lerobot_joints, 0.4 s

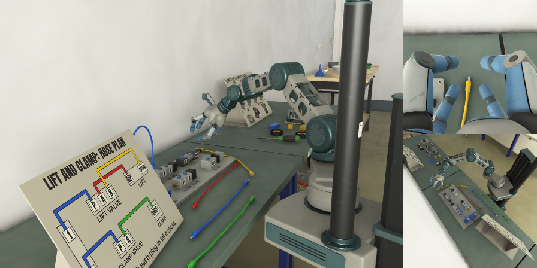R joints 53 -41 45 71 -24 22 120, 808 -142 87, 66 24 -71, -23 -84 -50, 56, tips 0 -37 157, 37 0 157, 0 37 158, -37 0 158. Torso joints 543. Base. Camera -464 916 521, 74 -62 -26, -65 -76 -3
{"j1.pos": 53.0, "j2.pos": -40.6, "j3.pos": 45.5, "j4.pos": 70.7, "j5.pos": -24.2, "j6.pos": 21.7, "j7.pos": 120.2, "grip.pos": 35, "thumb_x.pos": 0.0, "thumb_y.pos": -37.3, "thumb_z.pos": 157.4, "index_x.pos": 37.1, "index_y.pos": 0.0, "index_z.pos": 157.5, "middle_x.pos": 0.0, "middle_y.pos": 37.5, "middle_z.pos": 157.8, "ring_x.pos": -37.4, "ring_y.pos": 0.0, "ring_z.pos": 157.6, "t1.pos": 543.4, "forward.pos": 0.0, "left.pos": 0.0, "turn_left.pos": 0.0}

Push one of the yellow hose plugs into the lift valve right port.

{"j1.pos": 53.0, "j2.pos": -43.1, "j3.pos": 46.6, "j4.pos": 75.6, "j5.pos": -18.7, "j6.pos": 15.0, "j7.pos": 121.2, "grip.pos": 27, "thumb_x.pos": 0.0, "thumb_y.pos": -30.2, "thumb_z.pos": 157.4, "index_x.pos": 30.4, "index_y.pos": 0.0, "index_z.pos": 157.5, "middle_x.pos": 0.0, "middle_y.pos": 29.3, "middle_z.pos": 157.8, "ring_x.pos": -30.6, "ring_y.pos": 0.0, "ring_z.pos": 157.6, "t1.pos": 543.3, "forward.pos": 0.1, "left.pos": 0.0, "turn_left.pos": 0.0}
